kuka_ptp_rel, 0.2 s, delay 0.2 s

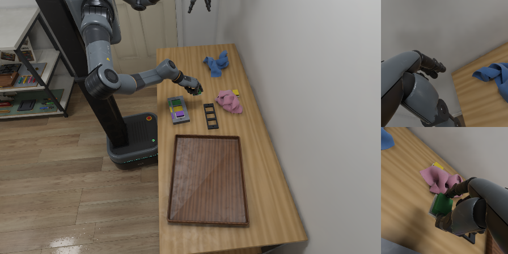R joints -11 81 -40 130 -2 -48 88, 418 -308 107, 5 -1 -100, 99 -14 5, 7, tips 25 52 118, 29 106 123, 6 44 75, -13 40 66. L joints 32 31 -26 116 22 -97 43, 588 146 311, 0 0 -100, -100 0 0, 96, tips 17 13 122, 29 -106 123, 6 -107 125, -18 -107 121. Torso joints 765. Base. Camera 209 -1118 953, 14 57 -81, 97 -25 -1

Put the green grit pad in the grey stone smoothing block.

R: PTP_REL {A1 -5.80, A2 0.07, A3 0.79, A4 1.21, A5 -6.63, A6 0.57, A7 2.91}
R: GRIP(0.0)
